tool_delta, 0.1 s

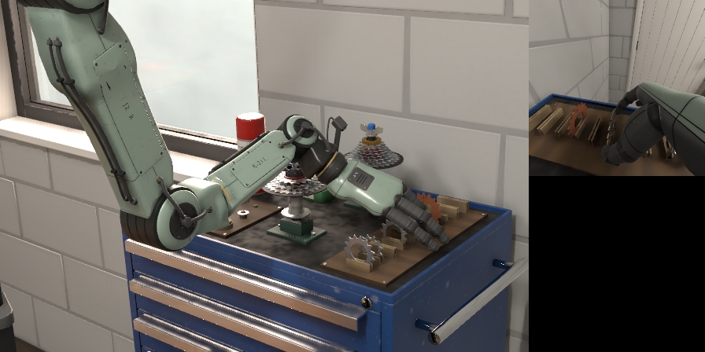R 228 620 1478, 42 84 34, 70 -6 -71, 98, tips 19 14 149, 27 100 150, 5 161 140, -19 155 133. Base. Camera 656, -2 33 94, 100 5 0

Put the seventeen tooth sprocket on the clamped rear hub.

R503502498500500500485t500503500i499497501m500499500r500499500
